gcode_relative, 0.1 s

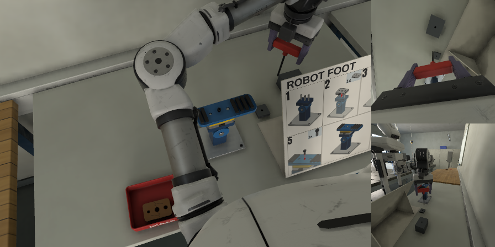R 561 -462 217, 0 -1 -100, -96 -27 0, 75. Base. Camera 246 33 785, 45 -23 -86, -57 -82 -8

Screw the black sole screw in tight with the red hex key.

G91 G1 X1.7 Y16.0 Z9.9 A0.0 B0.0 C9.4 S65.7
